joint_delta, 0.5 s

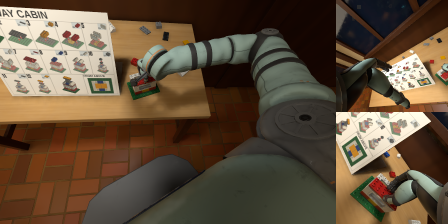R joints 63 61 -67 122 59 -93 113, 500 -177 797, 1 1 -100, 100 -9 1, 16, tips 13 25 105, 18 52 106, 4 53 105. L joints 150 49 -94 100 131 -95 109, 468 3 1179, 0 0 -100, -100 0 0, 81, tips 13 10 103, 18 -89 104, 3 -90 105. Torso joints 181. Base. Head -30 55. Camera 157 -37 1276, 32 -29 -90, -49 -87 10

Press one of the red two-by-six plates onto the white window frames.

R506502491499497506503484t501517495i499486497m500492498 E501500
